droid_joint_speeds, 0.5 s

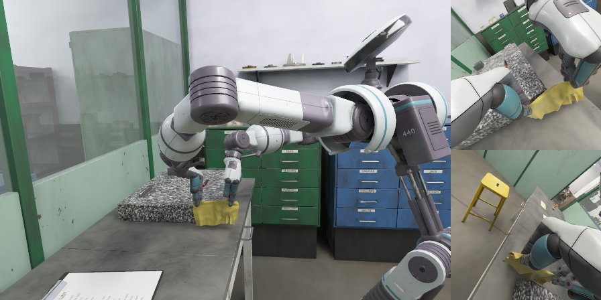R joints 100 -4 -88 91 95 -59 -47, 452 399 958, 11 12 -99, -69 72 1, 0, tips 21 47 154, 26 66 156, 9 56 79. L joints 13 105 -15 108 135 -37 -55, 551 490 954, -7 -6 -100, -68 73 1, 0, tips 22 -45 154, 25 -64 155, 9 -56 79. Torso joints 473. Camera -533 1104 1401, 80 -56 -19, -58 -81 -4

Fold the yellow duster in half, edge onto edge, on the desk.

[-0.02, -0.11, -0.04, -0.04, -0.07, 0.04, 0.08, 1.00, 0.000, 0.000, 0.000, 0.000, 0.000, 0.000, 0.000, 0.000, 0.000, 0.28, 0.01, -0.37, -0.05, 0.15, -0.03, -0.24, 1.00, 0.000, 0.000, 0.000, 0.000, 0.000, 0.000, 0.000, 0.000, 0.000, 0.000]
